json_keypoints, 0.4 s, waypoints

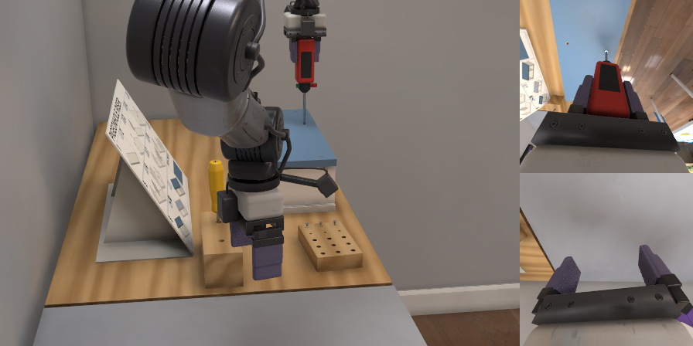R -21 -288 997, 0 0 -100, 72 -69 0, 94. L -339 550 1077, 0 -1 -100, 81 58 0, 42. Base. Camera 439 -1121 1477, -45 82 -36, 88 47 -1
{"right": {"points": [-21.8, -288.2, 1116.6, -62.4, -248.3, 996.6, 19.6, -327.5, 996.6]}, "left": {"points": [-339.9, 550.6, 1197.4, -314.1, 567.7, 1077.4, -364.4, 531.7, 1077.4]}, "base": [0.0, 0.0, 0.000]}

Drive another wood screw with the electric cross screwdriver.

{"right": {"points": [-20.8, -289.5, 1117.3, -61.4, -249.9, 997.2, 20.7, -329.0, 997.5]}, "left": {"points": [-330.1, 539.0, 1208.8, -309.1, 554.9, 1088.8, -352.1, 525.7, 1088.7]}}
